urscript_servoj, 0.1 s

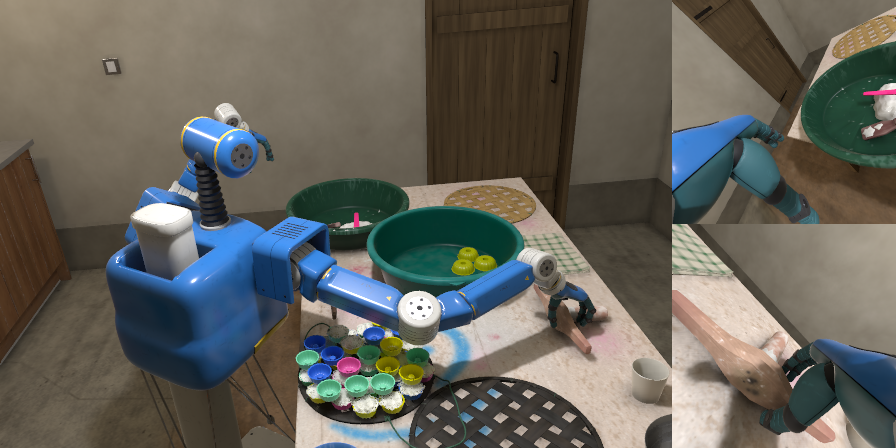R joints -2 75 22 64 55 -65 21, 425 -801 42, 0 0 -100, 63 -78 0, 56, tips 15 11 124, 21 82 125, 4 82 125. L joints 58 53 -6 107 56 -115 34, 567 268 277, 0 0 -100, -100 0 0, 96, tips 15 12 123, 21 -106 124, 4 -106 125. Torso joints 536. Base. Camera -908 -1010 1007, 74 50 -45, 52 -85 -8
servoj([-0.0373, 1.3089, 0.3816, 1.1200, 0.9563, -1.1424, 0.3652]) # right
rq_move(107) # right
set_thumb([0.015, 0.011, 0.124]) # right
set_index([0.021, 0.082, 0.125]) # right
set_middle([0.004, 0.082, 0.125]) # right
servoj([1.0126, 0.9202, -0.1015, 1.8750, 0.9818, -2.0080, 0.5966]) # left
rq_move(0) # left
set_thumb([0.015, 0.012, 0.123]) # left
set_index([0.021, -0.106, 0.124]) # left
set_middle([0.004, -0.106, 0.125]) # left
set_torso([0.536])
set_base([0.000, 0.000, 0.0000])

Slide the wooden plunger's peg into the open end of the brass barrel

servoj([-0.0351, 1.3117, 0.3819, 1.1187, 0.9575, -1.1449, 0.3642]) # right
rq_move(136) # right
set_thumb([0.015, 0.017, 0.124]) # right
set_index([0.021, 0.077, 0.125]) # right
set_middle([0.004, 0.077, 0.125]) # right
set_base([0.000, 0.000, -0.0004])
